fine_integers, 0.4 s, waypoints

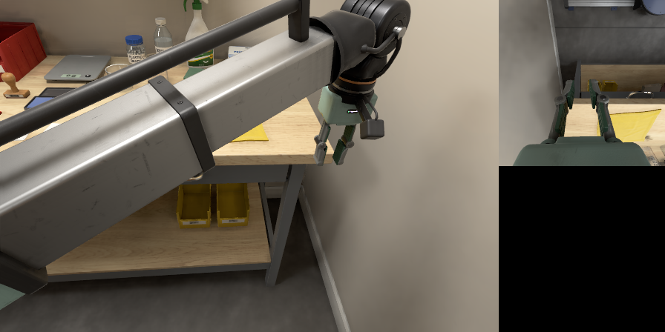R 431 -657 1034, -1 0 -100, -4 100 0, 26. Base. Camera 45 -450 1357, 74 -11 -66, -9 -99 6
43121,-65666,103359,666,-31326,28,2619,0,0,0

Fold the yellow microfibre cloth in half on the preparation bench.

59083,-61900,101534,1231,-31377,-55,2619,-1,1,0
